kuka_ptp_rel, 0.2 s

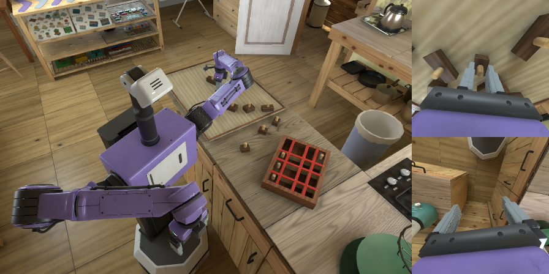R joints 170 31 41 106 4 -107 77, 392 -160 336, 0 0 -100, 0 100 0, 94. L joints 149 70 -125 77 93 -88 -103, -172 714 61, 0 0 -100, -36 93 0, 28. Torso joints 760. Base. Camera 600 -337 1067, -42 50 -75, 77 64 0

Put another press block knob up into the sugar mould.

L: GRIP(21.6)
